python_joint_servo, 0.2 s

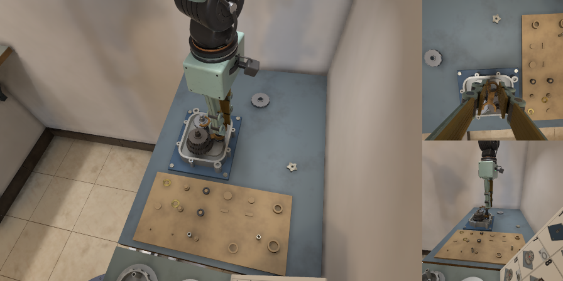R joints 33 36 112 0 32 68, 618 -386 148, -1 0 -100, -98 19 1, 26. Torso joints 155. Camera 213 -510 733, 50 20 -84, 23 -97 -10
arm.servo_j([0.580, 0.630, 1.955, -0.002, 0.563, 1.181])
arm.gripper.move(0.026)
torso.move(0.155)

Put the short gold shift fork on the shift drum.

arm.servo_j([0.558, 0.630, 1.955, -0.003, 0.555, 1.325])
arm.gripper.move(0.015)
